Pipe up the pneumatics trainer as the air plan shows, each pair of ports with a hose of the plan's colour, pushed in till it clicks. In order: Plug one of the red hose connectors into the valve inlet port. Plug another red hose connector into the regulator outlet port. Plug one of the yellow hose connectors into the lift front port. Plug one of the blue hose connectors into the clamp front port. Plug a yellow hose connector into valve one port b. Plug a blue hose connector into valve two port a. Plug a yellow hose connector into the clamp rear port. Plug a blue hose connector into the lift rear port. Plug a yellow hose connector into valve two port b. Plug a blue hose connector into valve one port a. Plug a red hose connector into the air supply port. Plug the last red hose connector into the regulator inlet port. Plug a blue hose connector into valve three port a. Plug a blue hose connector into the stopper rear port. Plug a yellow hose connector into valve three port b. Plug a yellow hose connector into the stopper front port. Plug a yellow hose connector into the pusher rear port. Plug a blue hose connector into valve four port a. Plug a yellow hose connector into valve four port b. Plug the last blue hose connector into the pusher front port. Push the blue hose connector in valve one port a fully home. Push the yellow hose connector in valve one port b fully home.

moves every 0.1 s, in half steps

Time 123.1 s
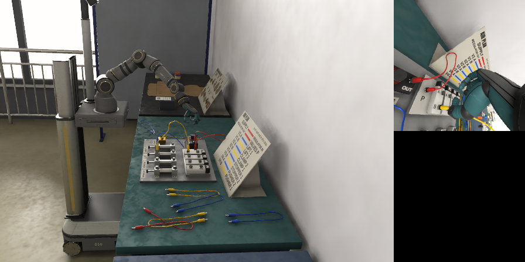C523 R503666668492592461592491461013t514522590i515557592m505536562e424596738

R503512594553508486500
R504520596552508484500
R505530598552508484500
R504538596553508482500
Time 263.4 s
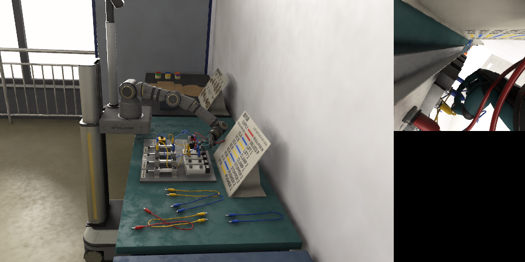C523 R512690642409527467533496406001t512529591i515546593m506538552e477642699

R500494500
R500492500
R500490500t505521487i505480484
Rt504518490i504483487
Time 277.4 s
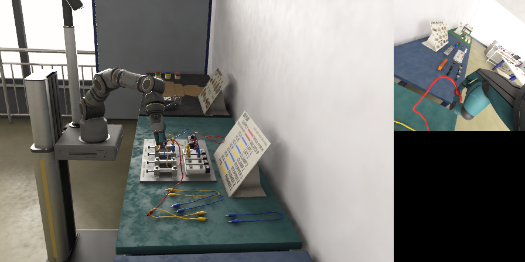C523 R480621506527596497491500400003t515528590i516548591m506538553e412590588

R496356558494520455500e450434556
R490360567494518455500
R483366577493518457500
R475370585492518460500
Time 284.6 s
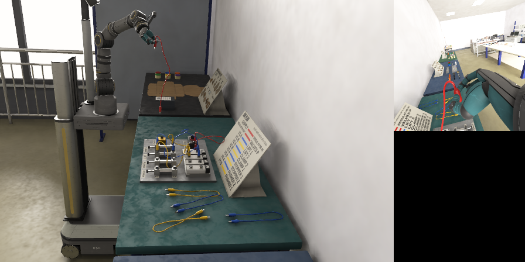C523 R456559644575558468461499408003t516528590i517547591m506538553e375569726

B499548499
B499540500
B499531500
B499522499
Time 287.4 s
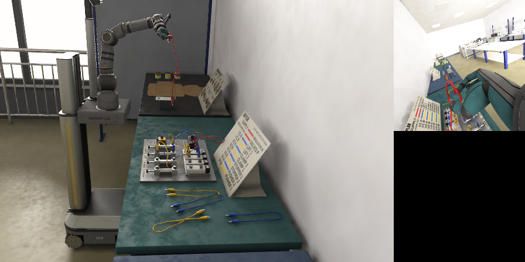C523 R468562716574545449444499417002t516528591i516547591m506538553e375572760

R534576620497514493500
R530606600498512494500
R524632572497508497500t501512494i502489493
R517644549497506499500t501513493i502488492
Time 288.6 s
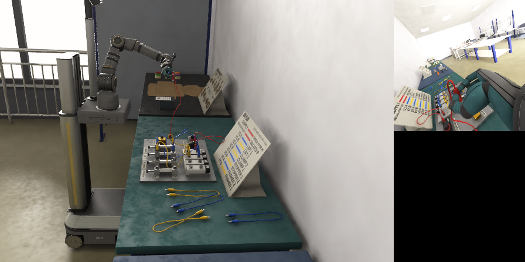C523 R472621728568539439433500426002t517528591i516547591m506538553e383582780

R477626410503504501500
R476624408503504501500
R475624406503506501500
R476624408
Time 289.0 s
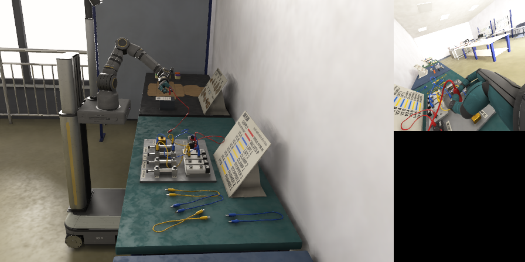C523 R469641714567539437431500427002t517528591i516547591m506538553e390587784

R476624408503506501500
R478624412503506501500
R478618418500506500500
R482612427499506498500
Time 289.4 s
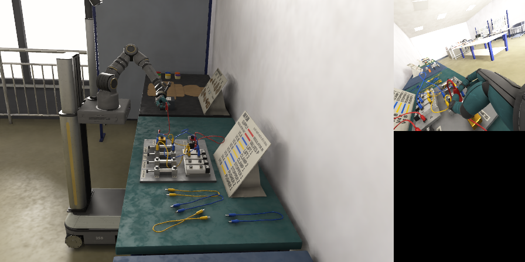C523 R465660701565539435429500430002t517528591i516547591m506538553e402598788

R485602439498506496500
R487594449498506496500
R490590456496506495500e555582496
R492588462494506496500e552580489
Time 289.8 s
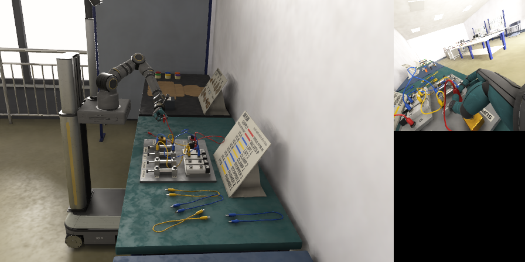C523 R463675692563537432427500432002t517528591i516547591m506538553e412612789

R494582466493506494500e549570481
R495574472495506493500t500512493i502489493e543560478
R496552480t499508496i501493496m500500499
Rt499507496
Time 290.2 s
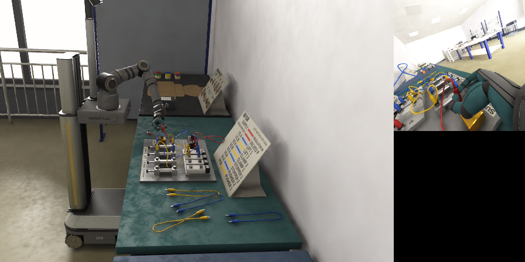C523 R462686687562532429425500434003t517528591i515547591m506538553e419622786

hold
hold
hold
hold
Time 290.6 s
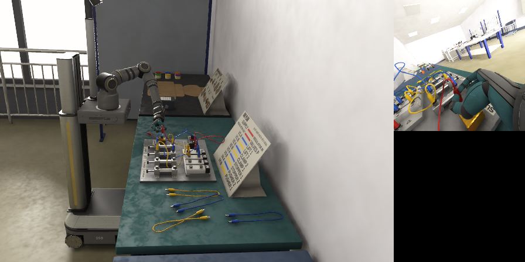C523 R462688687562532429424500434003t516528591i515547591m506538552e420623786

R500502500499500509500
R498504501498500516500
R496508502500500520500
R496510502499500518500
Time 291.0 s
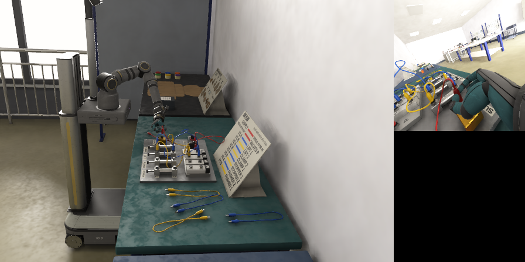C523 R462689687560535428425496434003t516528591i515547591m506538552e420622785

R498508501
hold
hold
hold
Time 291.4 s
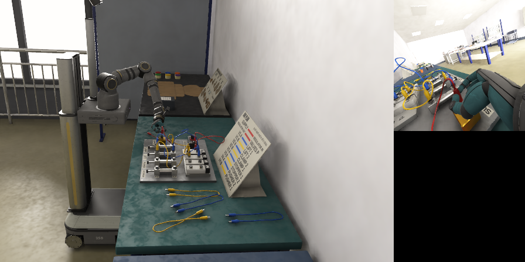C523 R461690687558538428425492435003t516528591i515547591m506538552e421622784

hold
hold
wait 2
R499502498
R499504498
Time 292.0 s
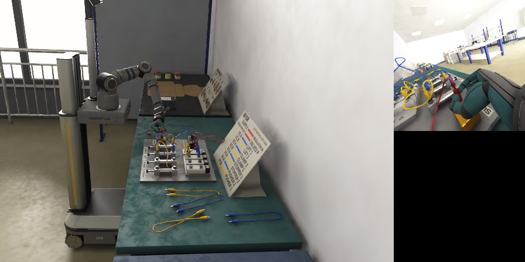C523 R461690687558538428425492435003t516528591i515547591m506538552e421622784

R501506497
R502506499
R502506499
R500506500
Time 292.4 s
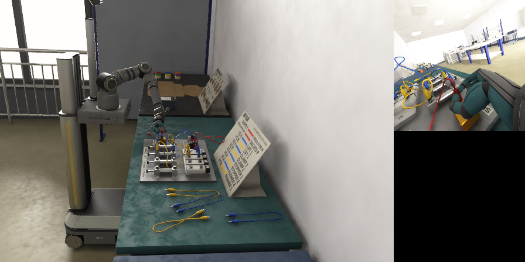C523 R461691687558538428425492435003t516528591i515547591m506538552e421623784

R500506500t498507496m500500501
hold
hold
R501502497t499508496
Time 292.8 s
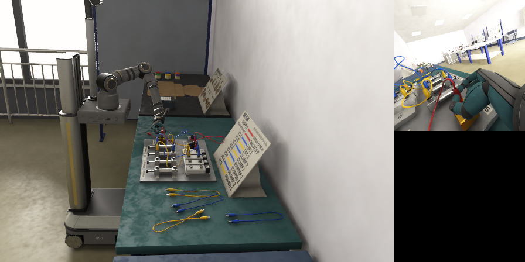C523 R461691688558538428425492435003t515527590i515547591m506538553e421623784

Rt500510495i502491494
Rt500512494i502489493
Rt500513493i502488492
Rt500515492i502487491
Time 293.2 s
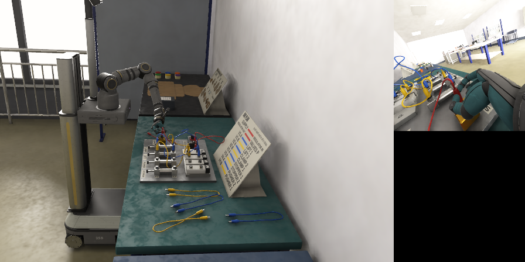C523 R462692688558538428425492434003t515527590i517547591m506538553e421623784

Rt500516491i501486490
hold
hold
R499504498t502519489i503483488
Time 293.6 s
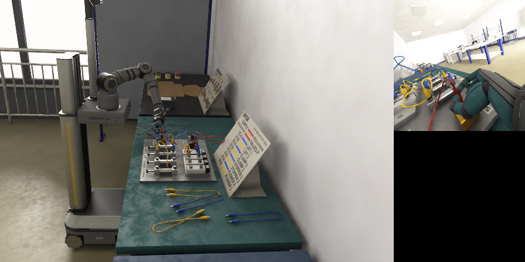C523 R462691687558538428425492435003t515527590i516547591m506538553e421623784

R499508498t502520488i503483487
R499512498i503482487
R502516499t502520487
R502518499
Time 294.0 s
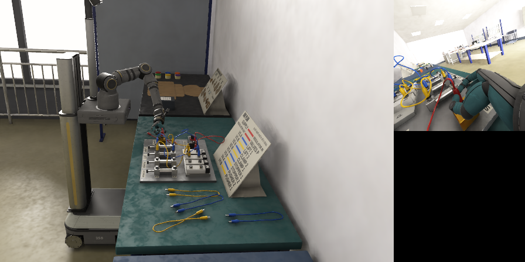C523 R461692687558538428425492435003t516528590i516547591m506538553e421624784

R502520499
R502518499
hold
hold
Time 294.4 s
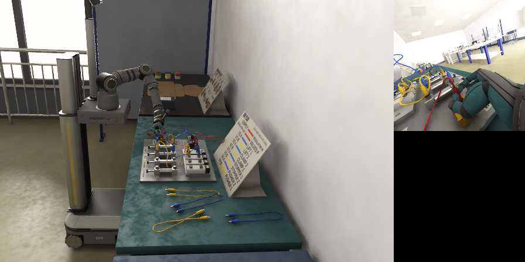C523 R461694687558538428425492435002t518528590i516547592m506538553e422626784

hold
hold
hold
R502506499
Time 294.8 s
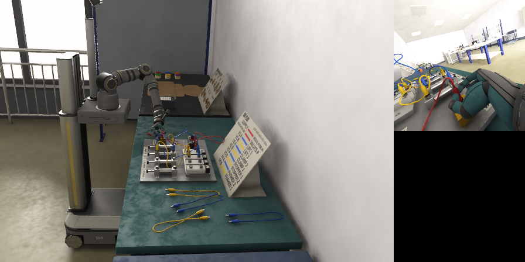C523 R461694687558538428425492435002t518528590i516547592m506538553e422626784

hold
hold
R502502499
R502500499
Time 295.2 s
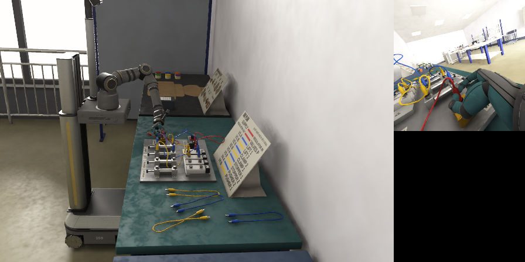C523 R461694687558538428425492435002t518528590i516547592m506538553e422626784

R502498499
R502496499
Rt499519488i504482486
Rt498515491i503485489m500500499
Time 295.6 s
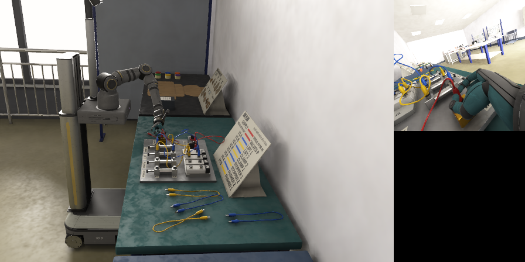C523 R461694687558538428425492435002t517528590i516547592m506538553e422625784

Rt497513493i502488492
Rt498515492i503486490
Rt498513492i502487491
Rt499515491i502486490
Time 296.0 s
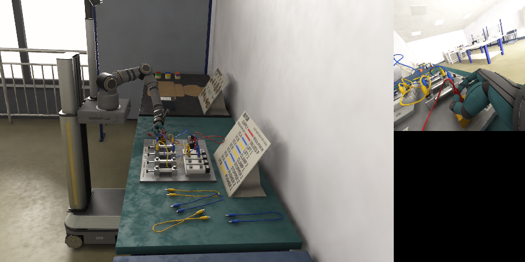C523 R461694687558538428425492435002t515528591i516547592m506538552e422625784

Rt500517490i503484488m500500501
Rt500519488i503483486
Rt501520487i504482485
Rt501518489i504483487
Rt500509496i502491495
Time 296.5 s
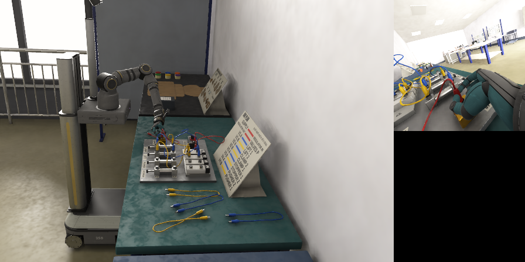C523 R461694687558538428425492435003t515528591i515547592m506538553e422625784

Rt500499500i501500500
Ri500501500
Rt499498500i498502500
Rt500498500i499503500
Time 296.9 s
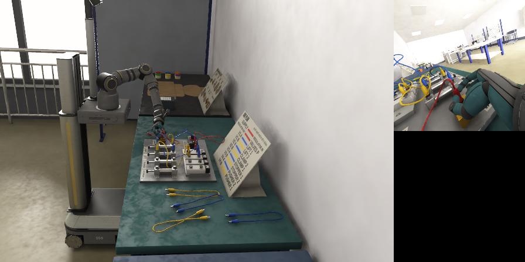C523 R461694688558538428425492435005t515526591i516549592m506538553e422625784

Rt500496500i499504500
Rt499492501i499508500m500499504
Rt499496500m500498506
Rm500498506
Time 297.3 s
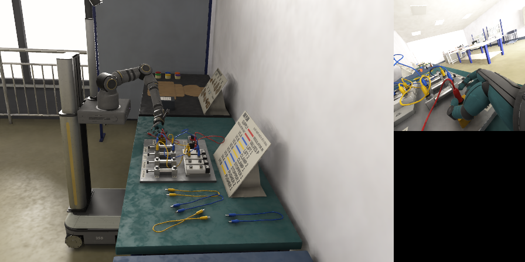C523 R461694687558538428425492435014t514520591i515556592m506537556e422625784

Rt500501499i499502499m499500505
Rm499500504
Rt500501500
Rm500500502
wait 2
